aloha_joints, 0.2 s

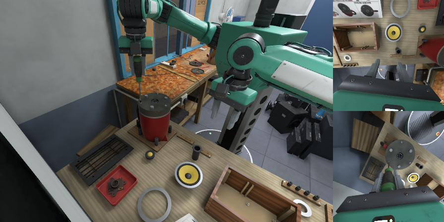R joints 111 11 -98 67 110 -94 -11, 670 -15 367, 1 -1 -100, -91 41 -1, 29. L joints 96 58 -80 116 -81 102 -110, 505 284 297, 0 0 -100, 20 -98 0, 50. Torso joints 599. Base. Camera 837 516 602, -39 -69 -61, -88 46 4
[1.679, 1.017, -1.403, 2.016, -1.409, 1.779, -1.922, 0.46, 1.945, 0.194, -1.719, 1.173, 1.927, -1.645, -0.188, 0.26, 0.599, 0.000, 0.000, 0.000]

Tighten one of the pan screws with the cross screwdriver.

[1.681, 1.016, -1.402, 2.013, -1.408, 1.781, -1.923, 0.46, 1.967, 0.193, -1.768, 1.183, 1.970, -1.611, 0.260, 0.00, 0.598, 0.000, 0.000, 0.000]
